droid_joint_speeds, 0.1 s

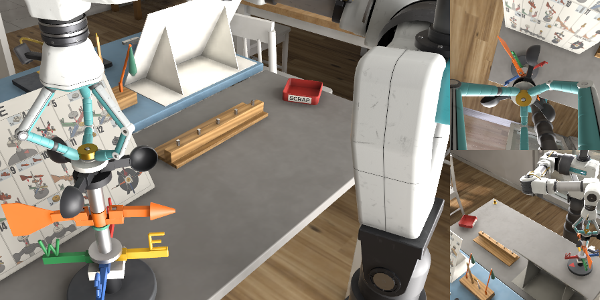R joints 102 -3 -78 99 100 -100 -145, 436 213 1020, -1 0 -100, -36 -93 0, 21, tips 0 -17 166, 12 5 165, -19 9 168. Torso joints 299. Base. Camera -71 625 1462, 45 -70 -55, -84 -54 0

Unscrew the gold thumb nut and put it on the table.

[-0.01, 0.01, 0.01, 0.02, 0.00, 0.00, 0.00, 0.95, 0.000, -0.052, 0.022, 0.041, 0.010, 0.031, -0.051, 0.039, 0.031, 0.000, 0.000, 0.000, 0.00]
